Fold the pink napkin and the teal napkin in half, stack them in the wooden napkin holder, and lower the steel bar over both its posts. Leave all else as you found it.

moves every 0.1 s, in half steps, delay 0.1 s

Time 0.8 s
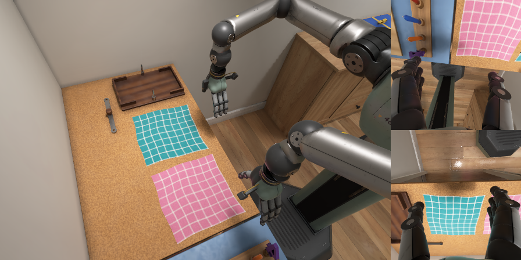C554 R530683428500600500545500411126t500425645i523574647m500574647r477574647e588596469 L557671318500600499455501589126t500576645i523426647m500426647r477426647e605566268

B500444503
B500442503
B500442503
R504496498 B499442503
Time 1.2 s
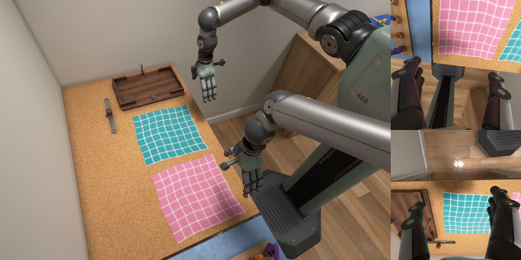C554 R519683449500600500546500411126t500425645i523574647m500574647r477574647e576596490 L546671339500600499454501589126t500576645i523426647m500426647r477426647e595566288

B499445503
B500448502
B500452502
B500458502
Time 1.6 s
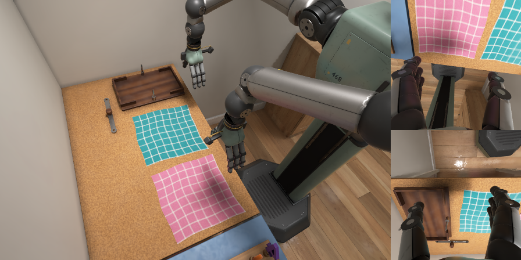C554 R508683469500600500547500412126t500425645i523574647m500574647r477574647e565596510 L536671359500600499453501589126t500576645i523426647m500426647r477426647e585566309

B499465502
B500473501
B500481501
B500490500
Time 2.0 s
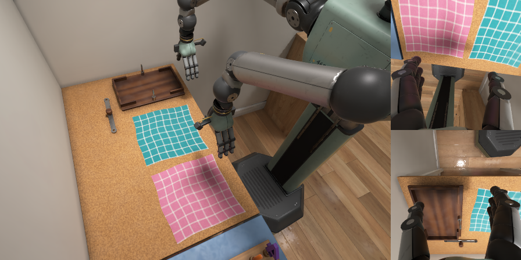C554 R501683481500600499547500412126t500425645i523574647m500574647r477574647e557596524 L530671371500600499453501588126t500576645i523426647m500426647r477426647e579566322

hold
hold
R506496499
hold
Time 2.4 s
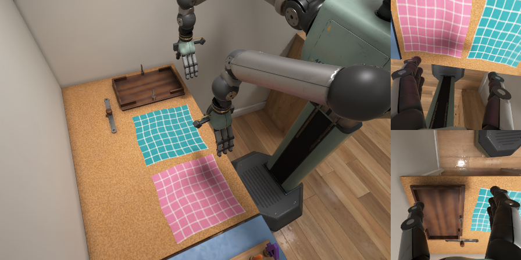C554 R500682481500600500547500412126t500425645i523574647m500574647r477574647e556596526 L529671372500600500453500588126t500576645i523426647m500426647r477426647e578566324

hold
hold
hold
hold
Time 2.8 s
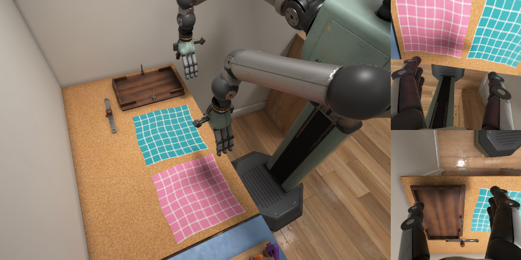C554 R500683482500600500547500412126t500425645i523574647m500574647r477574647e556596526 L529671373500600499453501588126t500576645i523426647m500426647r477426647e577566325

hold
hold
R504500501
R507502498498500499500
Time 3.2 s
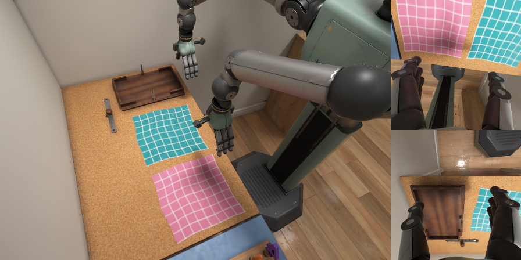C554 R500683482500600500547500412126t500425645i523574647m500574647r477574647e556596526 L529671372500600499453501588126t500576645i523426647m500426647r477426647e577566325

R508504496
R509504492496500499500
R510506491496500499500e506516499
R512510489496500499500e504518501
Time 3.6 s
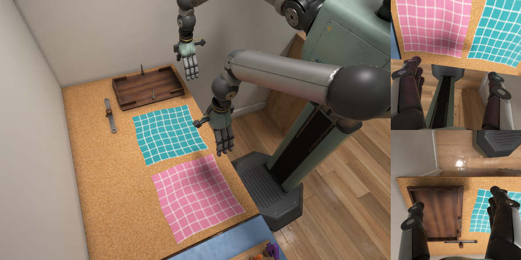C554 R501684480501600497547497412126t500425645i523574647m500574647r477574647e556596526 L529671372500600499453501588126t500576645i523426647m500426647r477426647e577566325

R513512485494500498500e497510497
R517514480493498496500e497512497
R515512476494498498500e500520497
R517516473493496496500e497524495
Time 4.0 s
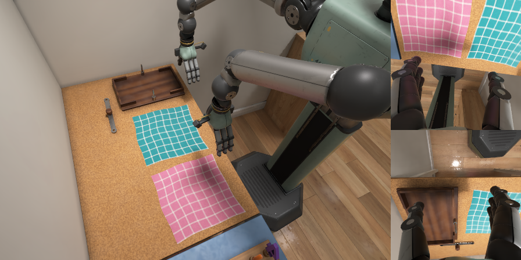C554 R503687477503600493548493412126t500425645i523574647m500574647r477574647e556600526 L529671372500600499453501588126t500576645i523426647m500426647r477426647e577566325

R517516467491496498500e495526493
R516518462490496497500e496534492
R514516455490494497500e492536488
R514516449490492497500e487536484
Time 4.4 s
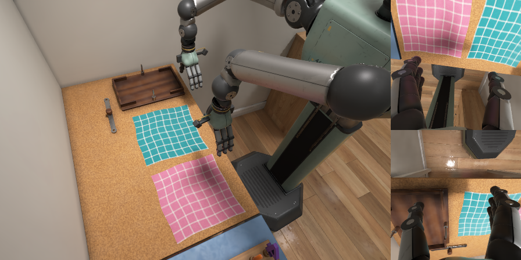C554 R506691469506599487550486415126t500425645i523574647m500574647r477574647e555605525 L529671372500600499453501588126t500576645i523426647m500426647r477426647e577566325

R513516443490490497500e484534482
R513514438490488497500e479530478
R512510435491486498500e475528474
R512506432491486498500e473524473
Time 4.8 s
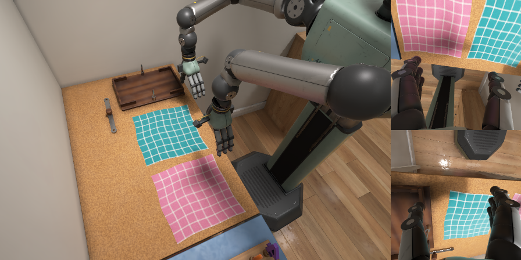C554 R508695456510598481556478420126t500425645i523574647m500574647r477574647e552611521 L529671372500600499453501588126t500576645i523426647m500426647r477426647e577566325

R513506431491484498500e470520470
R512502429493484499500e468518466
R511498431494482501500e465514463
R508496434494480501500e464508462
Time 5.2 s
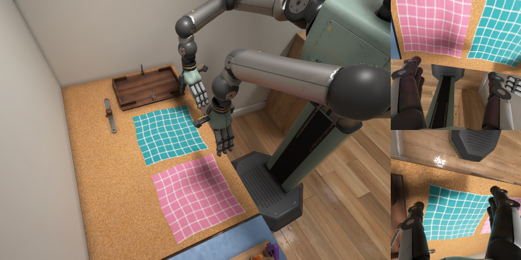C554 R511696441514596477565473429126t500425645i523574647m500574647r477574647e546615515 L529671372500600499453501588126t500576645i523426647m500426647r477426647e577566325

R508496437496480502500e462502461
R507492441499480504500e464496462
R505490447501478506500e464494459
R504488451502478504500e464488459
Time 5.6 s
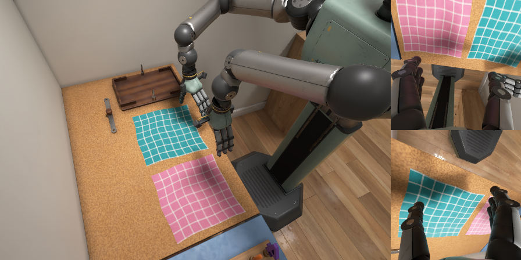C554 R512696430516596477574473439126t500425645i523574647m500574647r477574647e538616507 L529671372500600499453501588126t500576645i523426647m500426647r477426647e577566325

R502486457503480505500e464482459
R499484463505480507500e467476462
R497484469505482507500e468474460
R493482474506482508500e471472463
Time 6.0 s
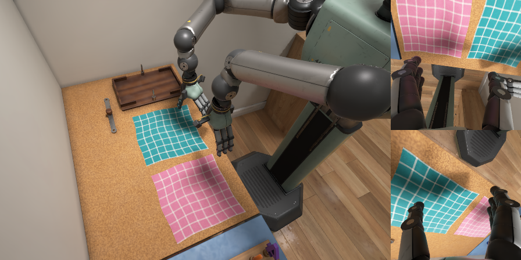C554 R512694420515597481584477451126t500425645i523574647m500574647r477574647e531612498 L529671372500600499453501588126t500576645i523426647m500426647r477426647e577566325

R493482481507482511500e473468464
R492482485508484509500e476466467
R491482490508486509500e479466469
R488482493508488509500e482468472
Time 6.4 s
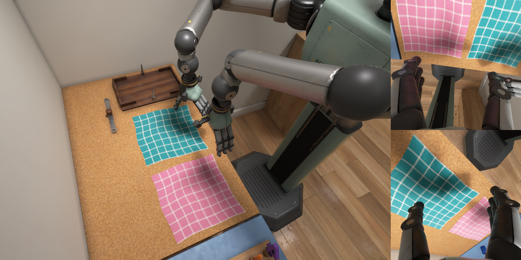C554 R509690416510599489592486462126t500425645i523574647m500574647r477574647e525605491 L529671372500600499453501588126t500576645i523426647m500426647r477426647e577566325

R487482497508490509500e483466473
R487484500506490508500e488470480
R489484501508492506500e491474482
R490486502508494506500e489476478
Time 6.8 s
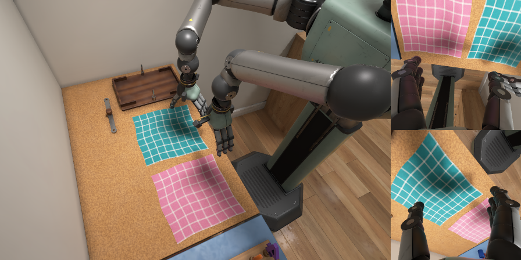C554 R506687416505600494595494469126t500425645i523574647m500574647r477574647e522598487 L529671372500600499453501588126t500576645i523426647m500426647r477426647e577566325

R490486502506494505500e491476482
R490488502503496505500e493482489
R495492503503496505500e495490493
R497492500e496490492
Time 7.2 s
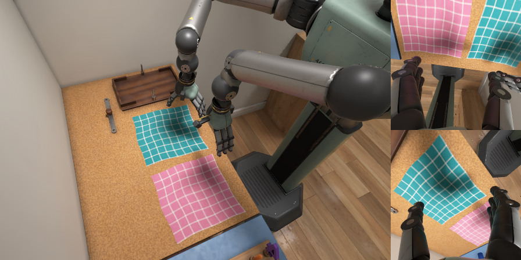C554 R503685416502600498596498472126t500425645i523574647m500574647r477574647e521593484 L529671372500600499453501588126t500576645i523426647m500426647r477426647e577566325

R500494500
R503496500502500501500
hold
L503498500
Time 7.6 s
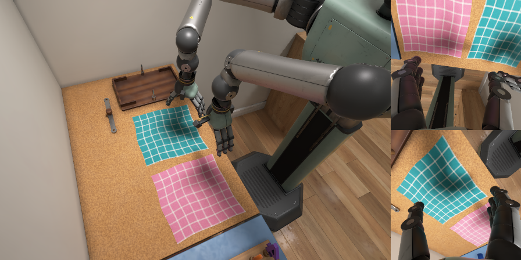C554 R503684417500600499596500474126t500425645i523574647m500574647r477574647e521591484 L529671372500600499453501588126t500576645i523426647m500426647r477426647e577566325

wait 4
R506496499
hold
hold
hold
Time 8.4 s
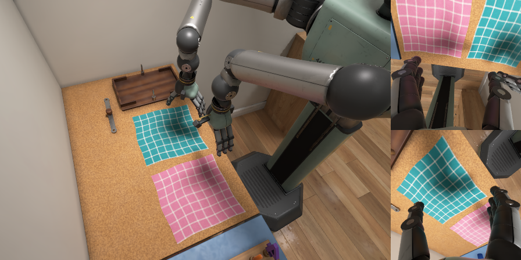C554 R503684417500600500596500473126t500425645i523574647m500574647r477574647e521591484 L529671372500600499453501588126t500576645i523426647m500426647r477426647e577566325

R503500484500494500500t500501500i500499500m500499500r500499500e492492478 L503504484500488500500t500498500i500501500m500501500r500501500e499502504
R503502468500490500500t500507502i500496501m500496501r500496501e487482463 L503510466500476500500t500493503i500504502m500504502r500504502e505516475
R503502456500486500500t500503500i500497500m500497500r500497500e485478449 L501512452502468501500t500497500i500503500m500503500r500503500
R504502451500484500500t500503501i500498500m500498500r500498500e486478444 L501514446502466501500t500496502i500502501m500502501r500502501
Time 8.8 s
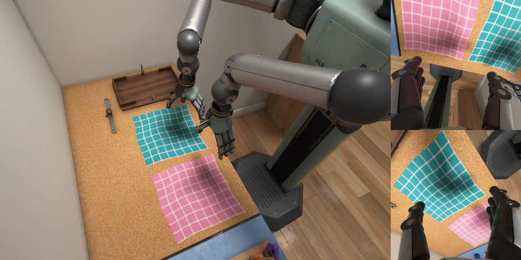C554 R503684413500600500598500478126t500428646i523572647m500572647r477572647e519589480 L529672368500600499443501582126t500573646i523428647m500428647r477428647e578567323

R507504451500482500500t500512503i500494502m500494502r500494502e488478443 L501516446500464500500t500488504i500506502m500506502r500506502
R506504455500484500500t500500499i500499499m500499499r500499499e489480447 L502516450500464500500t500500499i500500499m500500499r500500499
R504502454500484500500t500501498i500497499m500497499r500497499e490488443 L501514452500462500500t500500498i500502499m500502499r500502499
R506504453500482500500t500498498 L501516449500464500500t500502497i500502498m500502498r500502498
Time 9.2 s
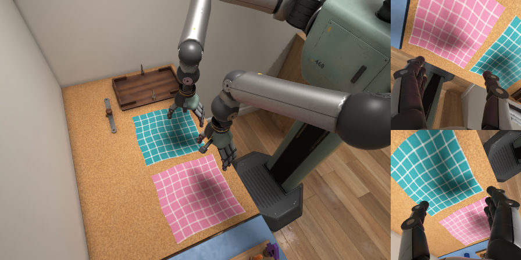C554 R504686402500600500600500491116t500433647i523567648m500567648r477567648e517584469 L529676357500600500423500564117t500567648i523432648m500432648r477432648e580571314

R506506453499482502500t500501498i500497499m500497499r500497499 L501516446500464500500t500500498
R504504451499484502500t500503499i500495500m500495500r500495500 L502514447500464500500t500498499i500504500m500504500r500504500
R506504453500484500500t500504499i500495500m500495500r500495500 L501514449499464502500t500497499i500505500m500505500r500505500
R506504453500484500500t500504500i500495500m500495500r500495500 L501514449499464502500t500497500i500505500m500505500r500505500
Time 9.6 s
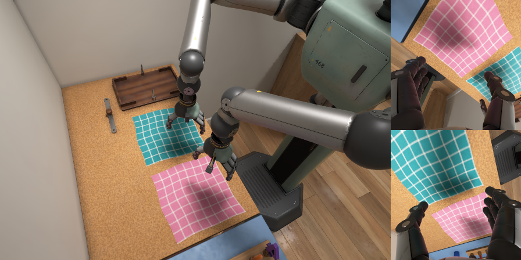C554 R504687392500600500600500504112t500434645i523563647m500563647r477563647e516584459 L529680345500600500409500540115t500567645i523435647m500435647r477435647e583575307

R506504453500484500500t500503500i500495500m500495500r500495500 L502516447500462500500t500497500i500504500m500504500r500504500
R506502453500482500500t500503500i500495500m500495500r500495500 L501516449500462500500t500495500i500504500m500504500r500504500
R506504453500482500500t500503500i500496500m500496500r500496500 L501516449500464500500t500497500i500504500m500504500r500504500
R506504453500484500500t500503500i500495500m500495500r500495500 L501516449500464500500t500496500i500505500m500505500r500505500
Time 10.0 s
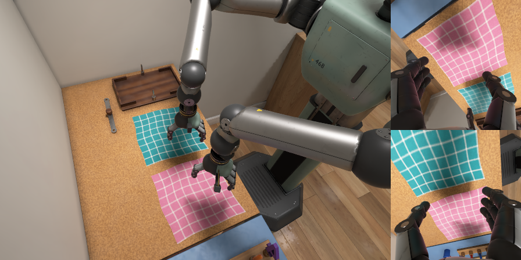C554 R505688381500600500599499517102t500438645i523558646m500558646r477558646e515585448 L528683334500600500401500513105t500563645i523440647m500440647r477440647e586579301

R506504453499484502500t500504500 L501514449500464500500i500505500m500505500r500505500
R504504451499484502500t500504500i500495500m500495500r500495500 L501514449500464500500t500495500i500505500m500505500r500505500
R504504451500484500500t500504500i500496500m500496500r500496500 L501516449500464500500t500493500i500505500m500505500r500505500
R504506454500484500500t500504500i500495500m500495500r500495500e511500446 L500518450500464500500t500495500i500505500m500505500r500505500
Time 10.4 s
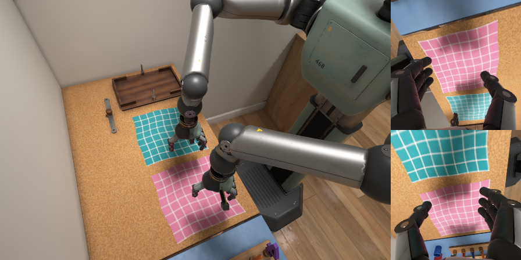C554 R505690372500600500596500527095t500441645i523554646m500554646r477554646e516586438 L528687324500600500401500489097t500560645i523445647m500445647r477445647e589583295

R506518455500484500500t500504500 L500528450500464500500t500494500i500505500m500505500r500505500
R503532459499484502500t500505500i500497500m500497500r500497500 L501542454500468500500t500497500
R503548471499488502500t500505500 L501554470499478502500t500497500
R502554491t500505500 L500558487499490502500t500497500
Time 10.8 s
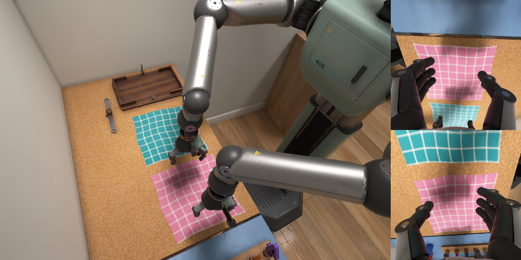C554 R506695361500600500592500540085t500446645i523549646m500549646r477549646e519588427 L528695312500600501408501462085t500554645i523451647m500451647r477451647e591588292

R503538500t500503500i500498500m500498500r500498500 L501538498t500496500
R502516501t500508500i500495500m500495500r500495500 L503516503t500494500i500504500m500504500r500504500
Rt500502500i500500501m500500501r500500501 Lt500499500i500501500m500501500r500501500
Ri500501500m500501500r500501500 Lt500498500i500501500m500501500r500501500
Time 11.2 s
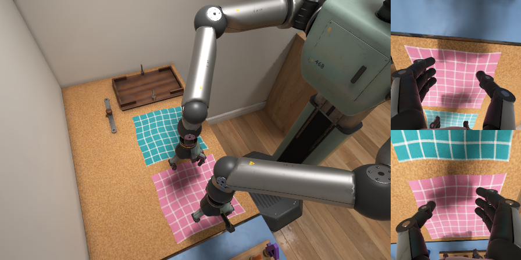C554 R506702361500600500591500541077t500451645i523546646m500546646r477546646e520593423 L528702312500600500409500460079t500550645i523453647m500453647r477453647e590594292

L502498501500498500500t500500499i500499500m500499500r500499500
L500498500
L502498501500500500500
hold
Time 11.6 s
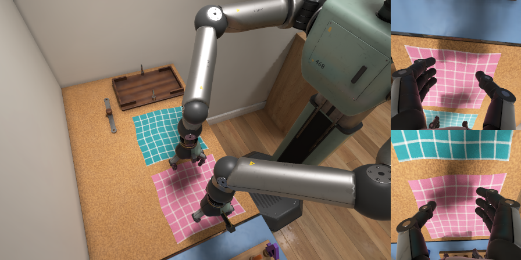C554 R506702360500600500591500541079t500451645i523548646m500548646r477548646e520593423 L528702311500600500409500459079t500549645i523453647m500453647r477453647e590594292

hold
R502498504 L504496501
hold
L503496503
hold
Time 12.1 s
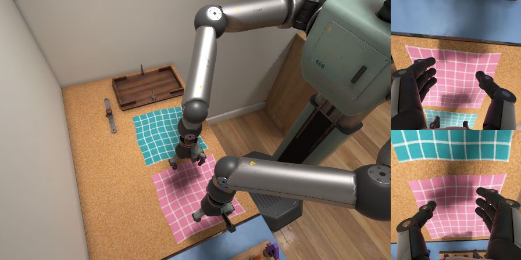C554 R506702361500600500591500541079t500451645i523548646m500548646r477548646e520593424 L528702312500600500409500459079t500549644i523453647m500453647r477453647e591594292

hold
Lt500500501
R503510505 L503512505
R508534512501500498500 L505534512
R512554517 L507554516501502498500e485532521
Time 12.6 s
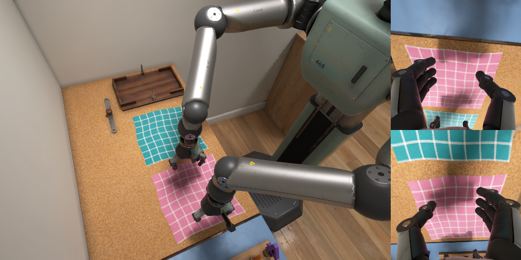C554 R506704361500600500591500541079t500451645i523548646m500548646r477548646e520594424 L528704312500600500409500459079t500550645i523453647m500453647r477453647e590595292

R512564517 L506564518
R508560512500502500500 L504560514
R505548507 L504548508
R503532503 L503532503
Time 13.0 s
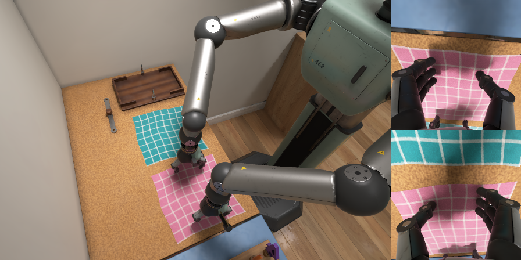C554 R508717364501600501592499540079t500451645i523548646m500548646r477548646e520602423 L529717315501600501408501460079t500549645i523453647m500453647r477453647e588602296

R504520501 L504520501
R503512503 L503510500
L502506501
Rr500500501
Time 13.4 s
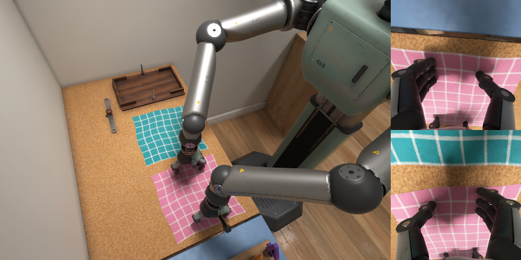C554 R508720364501600501592499540079t500451645i523548646m500548646r477548646e521605423 L529720316501600501408501460079t500550645i523453646m500453647r477453647e587605298

Rm500500501 L502506501500500500500t500500499i500499500m500499500
Rt500499500i500500501
R502510501t500503500i500496500m500496500r500496500 L500506500t500497500i500504500m500504500r500504500
R498510499t500505500i500494500m500495500r500495500 L497508497t500495500i500506500m500505500r500505500
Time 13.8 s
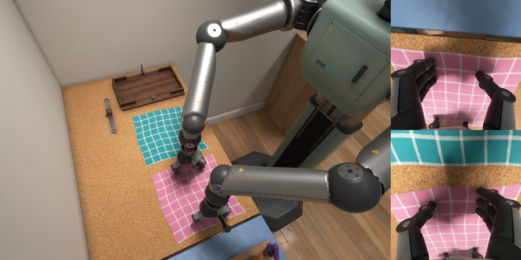C554 R507720364501600501592499540079t500451645i523548646m500548646r477548646e521605422 L529720315501600500408501460080t500549645i523452646m500452646r477452647e587606299

R494508498i500495500 L493508496
R490508497500500500500i500494500m500494500r500494500 L491508495m500505500r500505500
R488508495 L489508494t500497500m500505500r500505500
R488508495t500502500i500495500m500494500r500494500 L489508494t500497500i500506500m500506500r500505500
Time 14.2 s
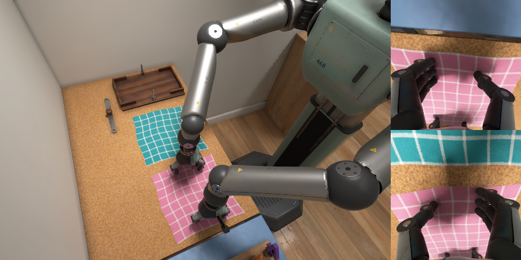C554 R506720364501600501592499540072t500455644i523546646m500545646r477546646e522605422 L528720315501600501408501460073t500544644i523453646m500454646r477455646e586606300

R488508495t500504500i500494500r500494500 L489508494t500495500r500505500
R488508495t500504501 L487508494t500495500r500505500
R487508494t500504501m500495501 L487508494t500496501i500506501m500505500r500505500
R487508494t500504501i500495501m500495501r500495501 L488508495t500496501r500505500
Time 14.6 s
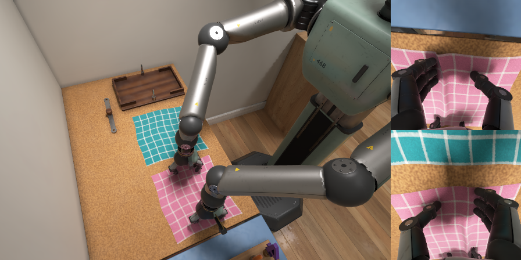C554 R504720363501600501592498540062t500463644i523543646m500543646r477543646e522606420 L526720314501600501408501460064t500537644i523455646m500455646r477456646e585607301

R488508495t500504501i500495501r500495501 L489508494t500497501m500505500r500505500
R488508495t500504501i500495500m500499500r500495500 L487508494t500497501i500501500m500505500r500505500
R487510494t500504501i500495500m500501500r500495500 L487508494t500497501i500501500m500505500r500505500
R487510494t500504501r500495500 L487508494t500497501i500501500m500505500r500505500
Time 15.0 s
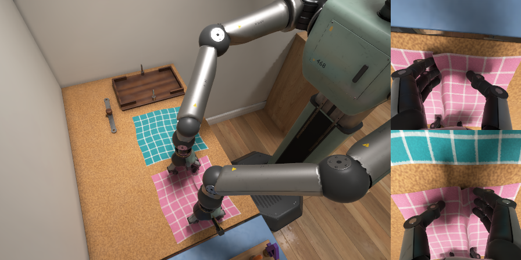C554 R502720362502600501592498540056t500471644i523541647m500545647r477541647e523606419 L523720313502600500409502460051t500528644i523451646m500460646r477460646e584607304

R488508495t500503501i500495500r500499500 L489508494t500497501i500501500
R488508495t500503501r500499500 L488508495t500498501
R487508494t500503501r500499500 L487508494t500498501r500505500
R487508494t500502501i500499500m500500499r500499500 L487508494t500498501i500501500m500500501
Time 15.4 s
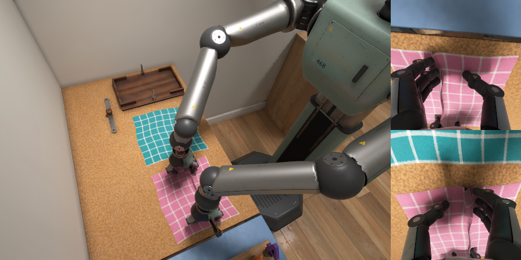C554 R500720361502600501592498540050t500479644i523540647m500546647r477543647e524607417 L521720312502600501408502460044t500521643i523451646m500460646r477461646e583608306

Rt500502501i500499500r500499500 Lt500498501r500501500
R500508500t500502501i500499500m500501500r500499500 L498508499t500499502m500501500
R506508502i500499500m500501500r500499500 L506508502t500499501m500501500
R511508506t500502501i500499500r500499500 L510508503t500498501m500501500
